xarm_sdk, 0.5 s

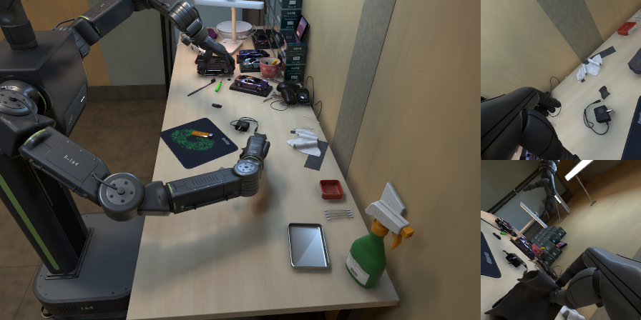R 643 -82 70, 21 67 -72, 22 68 70, 0, tips 12 32 105, 13 47 106, 5 38 54, -9 35 48, -18 35 44. L 539 183 206, 0 0 -100, -100 0 0, 81, tips 13 10 103, 18 -89 104, 3 -90 105, -11 -90 102, -24 -88 86. Camera 538 -867 696, 6 76 -64, 100 -7 0
right.set_servo_cartesian([643.5, -82.4, 70.4, 135.7, -0.1, 162.3])
right.set_gripper_position(0)
right.move_thumb(11.5, 31.7, 105.3)
right.move_index(13.3, 46.9, 106.4)
right.move_middle(5.4, 37.7, 54.2)
right.move_ring(-8.8, 35.4, 48.2)
right.move_little(-18.2, 34.8, 43.8)
left.set_servo_cartesian([538.6, 182.6, 205.5, 179.9, 0.0, -90.0])
left.set_gripper_position(850)
left.move_thumb(12.6, 10.3, 103.3)
left.move_index(17.7, -89.0, 104.3)
left.move_middle(3.3, -89.5, 105.2)
left.move_ring(-10.6, -90.1, 102.1)
left.move_little(-23.7, -87.9, 85.7)

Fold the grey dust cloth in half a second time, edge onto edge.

right.set_servo_cartesian([625.2, -139.0, 45.3, 137.9, -0.2, 162.0])
right.move_thumb(12.9, 43.1, 101.8)
right.move_index(15.3, 35.1, 102.3)
right.move_middle(5.5, 37.7, 54.2)
right.move_ring(-9.0, 35.5, 48.0)
right.move_little(-17.6, 34.0, 44.5)
left.set_servo_cartesian([538.5, 182.6, 205.4, 180.0, 0.0, -90.0])
